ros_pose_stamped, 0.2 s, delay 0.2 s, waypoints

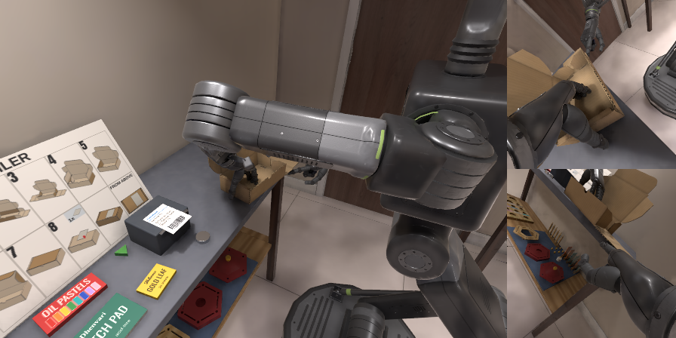R 327 -249 723, 33 22 -92, 77 50 39, 3, tips 55 74 95, 27 144 97, 5 40 64, -10 37 59, -24 37 55. L 465 17 819, 1 3 -100, 18 98 3, 96, tips 15 12 123, 21 -106 124, 4 -107 125, -12 -107 122, -28 -104 102. Base. Camera 97 631 1364, 40 -74 -55, -88 -48 1
right_pose: {position: {x: 0.3267, y: -0.2490, z: 0.7226}, orientation: {x: 0.468, y: 0.861, z: 0.176, w: 0.094}}
right_gripper: {position: 0.0029}
right_thumb: {thumb_x: 0.0552, thumb_y: 0.0743, thumb_z: 0.0950}
right_index: {index_x: 0.0266, index_y: 0.1439, index_z: 0.0967}
right_middle: {middle_x: 0.0051, middle_y: 0.0404, middle_z: 0.0642}
right_ring: {ring_x: -0.0097, ring_y: 0.0372, ring_z: 0.0586}
right_little: {little_x: -0.0235, little_y: 0.0367, little_z: 0.0547}
left_pose: {position: {x: 0.4646, y: 0.0173, z: 0.8189}, orientation: {x: 0.092, y: 0.996, z: 0.017, w: 0.003}}
left_gripper: {position: 0.0960}
left_thumb: {thumb_x: 0.0146, thumb_y: 0.0119, thumb_z: 0.1227}
left_index: {index_x: 0.0213, index_y: -0.1057, index_z: 0.1241}
left_middle: {middle_x: 0.0039, middle_y: -0.1065, middle_z: 0.1250}
left_ring: {ring_x: -0.0124, ring_y: -0.1065, ring_z: 0.1218}
left_little: {little_x: -0.0281, little_y: -0.1044, little_z: 0.1022}
base: {forward: 0.0000, left: 0.0000, turn_left: 0.000}

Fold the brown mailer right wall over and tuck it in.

right_pose: {position: {x: 0.3312, y: -0.2473, z: 0.7317}, orientation: {x: 0.468, y: 0.861, z: 0.176, w: 0.094}}
right_gripper: {position: 0.0034}
right_thumb: {thumb_x: 0.0548, thumb_y: 0.0741, thumb_z: 0.0955}
right_index: {index_x: 0.0266, index_y: 0.1439, index_z: 0.0968}
right_middle: {middle_x: 0.0051, middle_y: 0.0399, middle_z: 0.0643}
right_ring: {ring_x: -0.0096, ring_y: 0.0367, ring_z: 0.0591}
right_little: {little_x: -0.0244, little_y: 0.0366, little_z: 0.0546}
left_pose: {position: {x: 0.4643, y: 0.0190, z: 0.8167}, orientation: {x: 0.093, y: 0.995, z: 0.024, w: 0.002}}
left_thumb: {thumb_x: 0.0146, thumb_y: 0.0114, thumb_z: 0.1226}
left_index: {index_x: 0.0213, index_y: -0.1059, index_z: 0.1240}
left_middle: {middle_x: 0.0041, middle_y: -0.1039, middle_z: 0.1261}
left_ring: {ring_x: -0.0123, ring_y: -0.1067, ring_z: 0.1218}
left_little: {little_x: -0.0278, little_y: -0.1041, little_z: 0.1024}
base: {forward: 0.0000, left: 0.0001, turn_left: 0.000}
